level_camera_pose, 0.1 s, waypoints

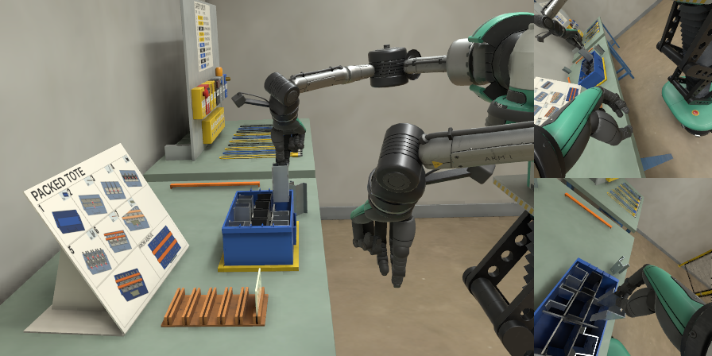R 25 314 1341, -2 100 1, 16 -1 99, 0, tips 15 40 124, 24 50 126, 6 52 125, -10 43 56, -22 42 51. L 168 337 743, 3 100 3, 2 3 -100, 23, tips 15 -28 124, 24 -66 125, 6 -66 125, -10 -40 66, -21 -39 59. Base. Camera 507, -1 25 97, 100 4 0
R506578585498600501516499599000t500500500i500500500m500500500r500500500l500500500 L542584436503600503502503400023t500500500i500500500m500500500r500500500l500500500 B500500500

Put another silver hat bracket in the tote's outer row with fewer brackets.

R506585585496600499517501599000t507538477i493479489m498482488l501499501 L542584436502600502503502400023r500500499
